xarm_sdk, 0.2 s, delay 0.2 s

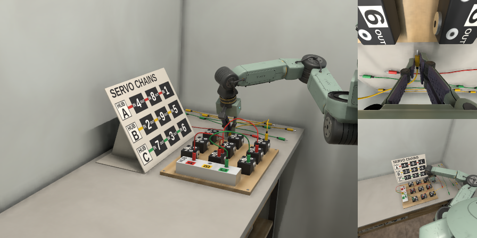R 648 -141 40, -1 -37 -93, 100 -2 0, 10. Base. Camera 175 1448 604, 38 -87 -30, -91 -41 3
arm.set_servo_cartesian([648.2, -141.1, 40.2, -180.0, 21.6, 88.7])
arm.set_gripper_position(71)
base.move(0.0, 0.0, 0.0)

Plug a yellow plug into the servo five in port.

arm.set_servo_cartesian([647.7, -134.9, 29.1, -179.7, 21.9, 89.8])
arm.set_gripper_position(53)
base.move(-0.1, -0.1, 0.0)
